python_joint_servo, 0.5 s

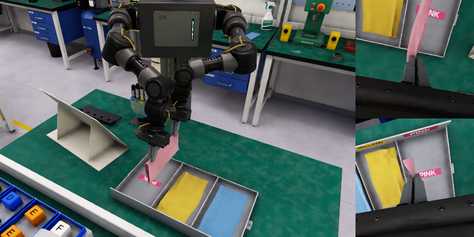R joints 91 -1 -117 57 -67 0 0, 665 -99 178, 23 -13 -97, -49 -87 0, 2. L joints 85 4 -100 95 -72 -20 150, 510 -11 178, 23 -13 -96, -49 -87 0, 3. Torso joints 885. Base. Camera 1424 -20 924, -81 2 -59, 2 100 1
right.servo_j([1.589, -0.024, -2.047, 0.993, -1.175, 0.004, 0.008])
right.gripper.move(0.002)
left.servo_j([1.477, 0.065, -1.748, 1.655, -1.262, -0.343, 2.616])
left.gripper.move(0.003)
torso.move(0.885)
base.move(0.000, 0.000, 0.000)

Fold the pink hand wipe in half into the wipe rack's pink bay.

right.servo_j([1.597, -0.011, -2.038, 1.033, -1.181, -0.014, 0.031])
left.servo_j([1.481, 0.065, -1.747, 1.677, -1.272, -0.349, 2.638])
left.gripper.move(0.005)
base.move(0.063, 0.000, 0.003)
